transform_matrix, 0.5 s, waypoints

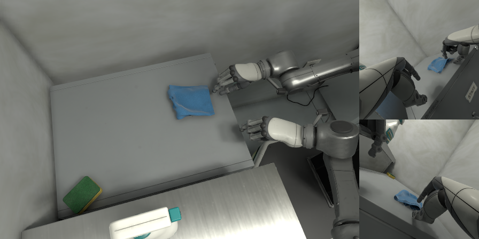R 411 -358 745, 71 -2 -71, 71 -3 71, 13, tips 15 30 134, 16 71 135, 7 47 80, -11 43 71. L 375 -173 779, 44 -24 -87, -77 40 -50, 29, tips 13 -20 134, 17 -82 136, 7 -47 80, -11 -44 71. Camera 666 41 1504, -11 -40 -91, -97 26 1
right matrix: 0.035 0.708 0.706 0.411 0.999 -0.026 -0.024 -0.358 0.001 0.706 -0.708 0.745; gripper: 0.013; thumb: 0.015 0.030 0.134; index: 0.016 0.071 0.135; middle: 0.007 0.047 0.080; ring: -0.011 0.043 0.071
left matrix: -0.471 -0.765 0.439 0.375 -0.882 0.405 -0.240 -0.173 0.006 -0.500 -0.866 0.779; gripper: 0.029; thumb: 0.013 -0.020 0.134; index: 0.017 -0.082 0.136; middle: 0.007 -0.047 0.080; ring: -0.011 -0.044 0.071

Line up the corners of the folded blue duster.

right matrix: 0.036 0.709 0.705 0.454 0.999 -0.026 -0.025 -0.356 0.000 0.705 -0.709 0.737; thumb: 0.015 0.029 0.134; index: 0.016 0.071 0.136
left matrix: -0.471 -0.765 0.439 0.375 -0.882 0.405 -0.241 -0.173 0.007 -0.501 -0.866 0.779; index: 0.016 -0.082 0.136; ring: -0.011 -0.044 0.072
